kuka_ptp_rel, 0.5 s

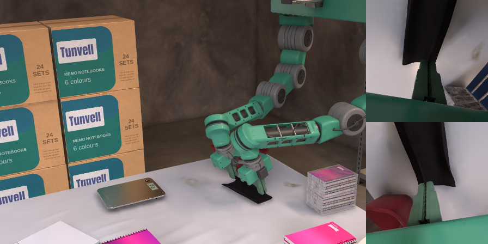R joints -25 14 46 31 127 145 50, 437 -10 28, -34 -9 -94, 93 14 -35, 2. L joints -9 -12 68 36 128 146 50, 411 145 26, -34 -5 -94, -93 -13 35, 3. Torso joints 289. Base. Camera 1253 1371 790, -38 -87 -32, -91 42 -4

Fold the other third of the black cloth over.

R: PTP_REL {A1 -0.14, A2 1.86, A3 -7.65, A4 5.79, A5 6.26, A6 -12.04, A7 8.41}
R: GRIP(24.4)
L: PTP_REL {A1 -0.02, A2 2.02, A3 -7.62, A4 5.89, A5 5.96, A6 -11.16, A7 7.52}
L: GRIP(23.8)
